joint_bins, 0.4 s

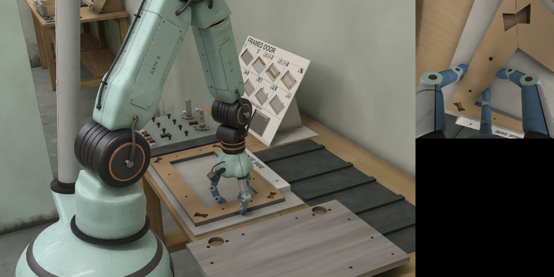R joints -15 17 140 -10 15 -65, 280 83 7, 0 0 -100, 1 100 0, 54, tips 0 -43 147, 25 19 145, -25 19 145. Torso joints 255. Base. Camera -208 -932 699, 35 84 -41, 91 -41 -5

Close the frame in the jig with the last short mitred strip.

128 128 128 128 128 128 147 128 105 130 146 141 130 110 141 130 128 128 128 128
